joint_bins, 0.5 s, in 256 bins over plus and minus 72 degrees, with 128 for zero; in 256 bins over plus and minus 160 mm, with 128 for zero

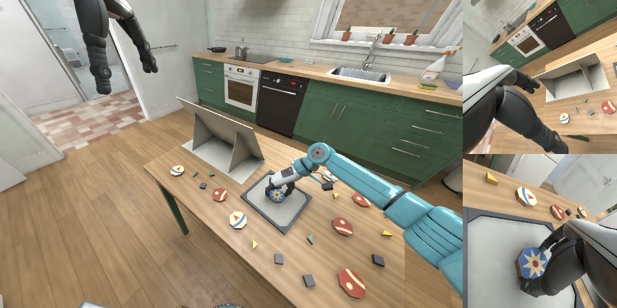R joints 69 25 -69 67 97 -71 -69, 524 -93 25, 0 0 -100, -17 99 0, 36, tips 14 12 124, 15 81 125, 6 45 62. L joints 122 50 -56 114 92 -115 61, 401 236 468, 0 0 -100, -100 0 0, 96, tips 15 12 123, 21 -106 124, 4 -106 125. Torso joints 298. Base. Camera 154 16 541, 73 14 -67, 19 -98 0

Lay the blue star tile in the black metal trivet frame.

129 129 128 130 128 127 130 110 128 118 128 127 138 128 128 128 128 128 128 128 128 128 128 128 255 128 128 128 128 128 128 128 128 128 128 128 128 128
